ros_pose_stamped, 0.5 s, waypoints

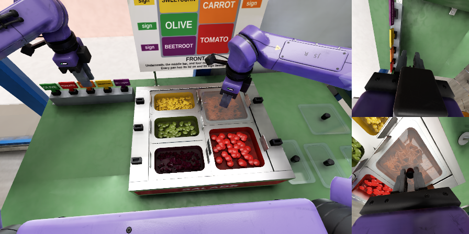R 455 -202 911, -1 0 -100, 87 -50 -1, 21. L 526 258 972, 1 0 -100, -100 0 -1, 21. Base. Head -4 58. Camera 119 -5 1362, 53 -4 -85, -7 -100 0
right_pose: {position: {x: 0.4547, y: -0.2023, z: 0.9107}, orientation: {x: -0.866, y: -0.500, z: 0.005, w: 0.001}}
right_gripper: {position: 0.0208}
left_pose: {position: {x: 0.5265, y: 0.2580, z: 0.9721}, orientation: {x: -0.706, y: 0.708, z: -0.003, w: 0.002}}
left_gripper: {position: 0.0212}
base: {forward: 0.0000, left: 0.0000, turn_left: 0.000}
head: {pan: -0.071, tilt: 1.012}

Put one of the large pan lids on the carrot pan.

right_pose: {position: {x: 0.4549, y: -0.2024, z: 0.9105}, orientation: {x: -0.866, y: -0.501, z: 0.004, w: 0.001}}
right_gripper: {position: 0.0398}
left_pose: {position: {x: 0.5265, y: 0.2580, z: 0.9723}, orientation: {x: -0.706, y: 0.708, z: -0.003, w: 0.002}}
head: {pan: -0.071, tilt: 1.010}
